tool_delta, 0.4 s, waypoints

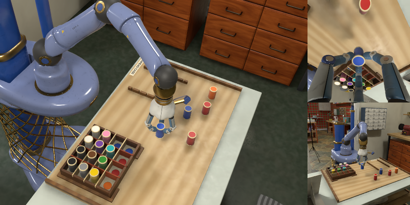R 85 1028 786, 1 100 0, -16 0 -99, 27, tips 0 -22 145, 18 11 145, -18 11 145. Base. Camera 1172, 4 75 66, 100 -6 0

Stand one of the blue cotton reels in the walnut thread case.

R345529511500499500485t500521489i474485483m526484483 B500500500
